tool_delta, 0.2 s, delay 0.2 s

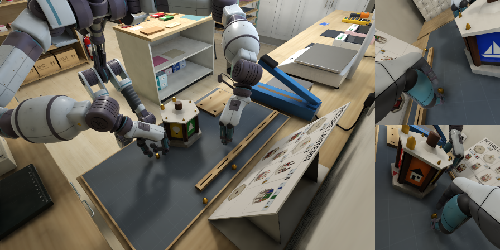R -153 571 504, 3 100 0, 100 -3 9, 16, tips 22 33 153, 23 84 155, 9 54 93. L 120 571 568, -1 100 -3, 42 3 91, 16, tips 22 -32 154, 23 -83 155, 8 -54 93. Base. Camera 610, -4 66 75, 100 7 0

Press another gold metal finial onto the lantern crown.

R500500500500500500501t500500500i500500500m500500500 L500502505500500500499t500500500i500500500m500501500 B500500500
